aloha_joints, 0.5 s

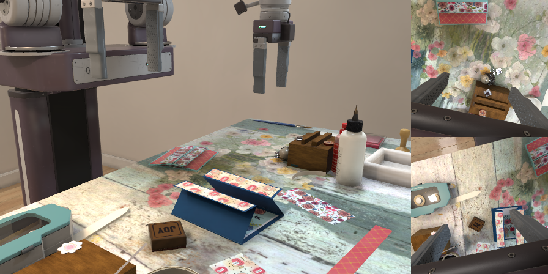R joints 10 19 105 0 56 -10, 407 -252 257, 0 0 -100, 0 100 0, 110. L joints -7 36 92 0 52 7, 472 139 190, 0 0 -100, 0 100 0, 110. Torso joints 655. Camera 847 -691 315, -54 80 -27, 83 56 0
[-0.117, 0.634, 1.607, 0.000, 0.900, 0.116, 1.00, 0.183, 0.329, 1.832, 0.000, 0.980, -0.183, 1.00, 0.655]

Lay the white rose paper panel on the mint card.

[-0.172, 0.708, 1.536, -0.014, 0.843, 0.132, 0.94, 0.184, 0.330, 1.830, 0.000, 0.982, -0.184, 1.00, 0.655]
